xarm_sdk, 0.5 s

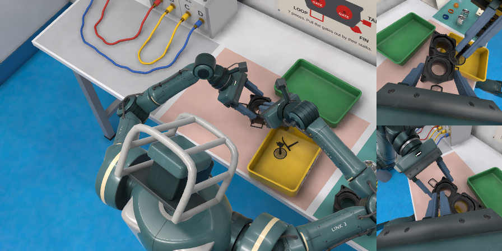R 459 5 173, 25 71 -65, 94 -34 0, 6. L 481 54 126, 17 -68 -71, -97 -25 0, 73. Base. Camera -365 -492 1594, 39 39 -83, 54 -83 -14
right.set_servo_cartesian([458.6, 4.7, 172.6, -179.9, -49.3, 70.3])
right.set_gripper_position(48)
left.set_servo_cartesian([481.5, 53.7, 125.7, 179.9, -44.7, -75.5])
left.set_gripper_position(567)
base.move(0.0, 0.0, 0.0)

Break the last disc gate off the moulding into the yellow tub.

right.set_servo_cartesian([394.1, -46.3, 110.9, -180.0, -47.0, 73.6])
right.set_gripper_position(1)
left.set_servo_cartesian([481.4, 53.6, 126.3, 180.0, -44.8, -75.5])
left.set_gripper_position(492)
base.move(0.0, 0.1, 0.0)
